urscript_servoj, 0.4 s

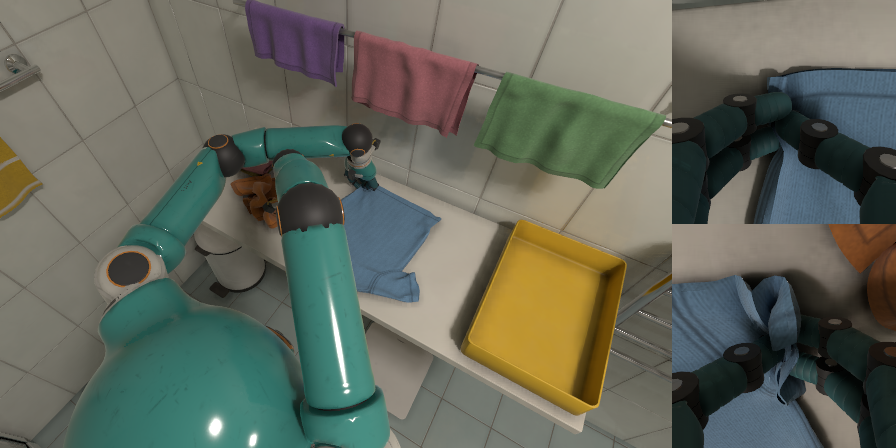R joints 163 -3 -140 69 -9 48 173, 473 189 878, 13 6 -99, 49 87 11, 0, tips 0 -8 143, 12 8 145, -12 7 144. L joints 110 47 -73 75 -106 84 -41, 674 135 878, 31 10 -95, -5 -99 -12, 0, tips 0 4 142, 12 -4 143, -12 -8 145. Torso joints 384. Base. Camera 35 -254 1667, 48 37 -79, 58 -81 -2
servoj([2.8481, -0.0582, -2.4421, 1.2010, -0.1562, 0.8351, 3.0264]) # right
rq_move(255) # right
set_thumb([0.000, -0.008, 0.143]) # right
set_index([0.012, 0.008, 0.145]) # right
set_middle([-0.012, 0.007, 0.144]) # right
servoj([1.9262, 0.8133, -1.2705, 1.3027, -1.8584, 1.4709, -0.7089]) # left
rq_move(255) # left
set_thumb([0.000, 0.004, 0.142]) # left
set_index([0.012, -0.004, 0.143]) # left
set_middle([-0.012, -0.008, 0.145]) # left
set_torso([0.384])
set_base([0.000, 0.000, 0.0000])

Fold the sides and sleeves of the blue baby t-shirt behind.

servoj([2.8744, -0.0039, -2.4220, 1.2486, -0.1540, 0.8181, 2.9967]) # right
set_thumb([0.000, -0.001, 0.140]) # right
set_index([0.012, 0.002, 0.143]) # right
set_middle([-0.012, 0.002, 0.142]) # right
servoj([1.9424, 0.8147, -1.2546, 1.2970, -1.8362, 1.4786, -0.7315]) # left
set_thumb([0.000, 0.002, 0.142]) # left
set_index([0.012, -0.004, 0.145]) # left
set_middle([-0.012, -0.004, 0.144]) # left
